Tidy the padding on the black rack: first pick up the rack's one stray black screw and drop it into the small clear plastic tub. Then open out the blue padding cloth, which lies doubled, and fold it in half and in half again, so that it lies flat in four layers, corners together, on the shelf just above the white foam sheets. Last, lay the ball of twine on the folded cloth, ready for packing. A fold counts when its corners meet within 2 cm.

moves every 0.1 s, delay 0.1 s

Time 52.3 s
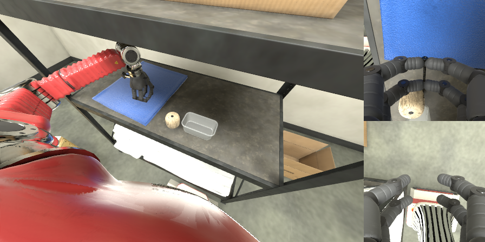C554 R628639208519598497473502404039t518472647i518527646m482527646r482473646e624518157 L458616371508600502539495592000t518508631i518492631m482493631r482507631e389568322 E525554

L546497476500500495500
L547497476499500495500
L547497476499500495500
L547499475499500495500
L546499476499500495500
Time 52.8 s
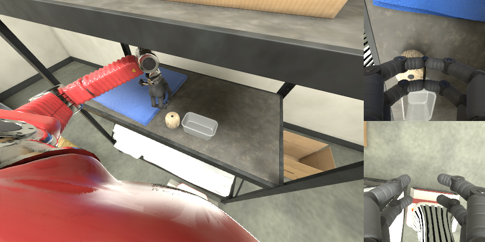C554 R628639208519598497473502404039t518472647i518527646m482527646r482473646e624518157 L483615358516599501538492592000t518508631i518492631m482493631r482507631e402577326 E525554

L547500476499500495500
L547500476499500495500
L546502477499501495500
L544504478499501496500
L538510480499501497500
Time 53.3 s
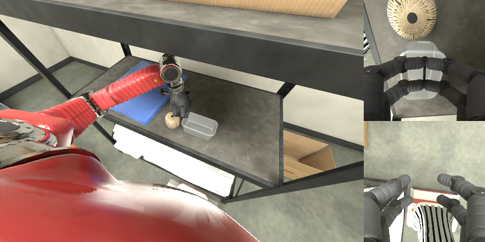C554 R628639208519598497473502404039t518472647i518527646m482527646r482473646e624518157 L508616345524597500538491592000t518508631i518492631m482493631r482507631e420586329 E525554

L531515484
L523516489500501499500
L518514491
L510508495500501500500
hold
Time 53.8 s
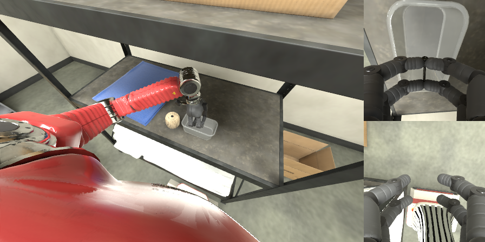C554 R628639208519598497473502404039t518472647i518527646m482527646r482473646e624518157 L522623338526597498539491592000t518508631i518492631m482493631r482507631e430591328 E525554

hold
hold
hold
Lt500497498i500505497m500505497r500495497
Lt500499499i500502499m500502499r500498499
Lt500501500i500499500m500499500r500501500
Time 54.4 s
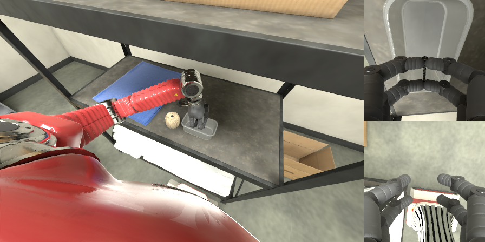C554 R628639208519598497473502404039t518472647i518527646m482527646r482473646e624518157 L523623338526597498539491592000t518508631i518492631m482493631r482507631e430591328 E525554

hold
Lt500501500i500499500m500499500r500501500
Lt500501500i500499500m500498500r500502500
Lt500503500i500497500m500496500r500504500
Lt500507500i500494500m500492500r500508500
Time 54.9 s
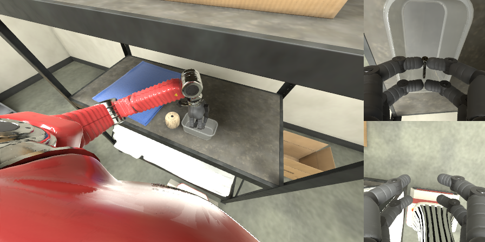C554 R628639208519598497473502404039t518472647i518527646m482527646r482473646e624518157 L523623338526597498539491592004t518510631i518490631m482491631r482509631e430591328 E525554

Lt500506500
hold
Li500498499
Lr500501499
Lm500500499
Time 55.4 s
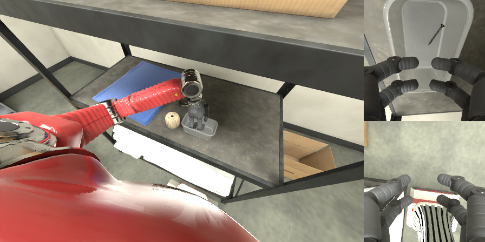C554 R628639208519598497473502404039t518472647i518527646m482527646r482473646e624518157 L523623338526597498539491592016t518516631i518484631m482484631r482516631e430591328 E525554

hold
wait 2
L497496500502504500500i500499500m500499500r500501500
L494493501505509501500t500501499i500498500m500498500r500502500
L490490502507513501500t500502499i500497500m500497500r500503500
L489488502508514501500t500502500i500498500m500498500r500501500
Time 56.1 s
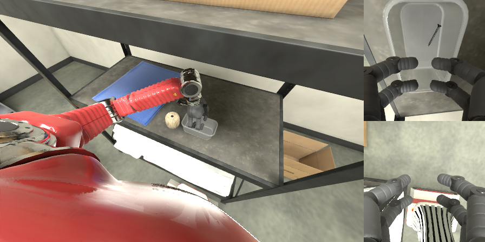C554 R628639208519598497473502404039t518472647i518527646m482527646r482473646e624518157 L521622339525597501547487587018t518517630i518483630m482483630r482517630e428589329 E525554

L488487502509515501500t500503500i500497500m500497500r500503500
L488488502509516501500t500502500i500499500m500499500r500501500
L486490503508516502500t500503500i500497500m500497500r500503500
L485492504508515502500i500498500m500498500
L484495504508516502500
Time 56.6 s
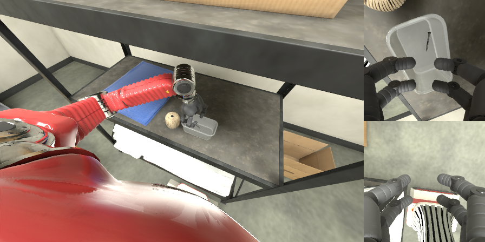C554 R628639208519598497473502404039t518472647i518527646m482527646r482473646e624518157 L514616341524597509570476568025t518521630i518480630m482480630r482520630e421583332 E525554

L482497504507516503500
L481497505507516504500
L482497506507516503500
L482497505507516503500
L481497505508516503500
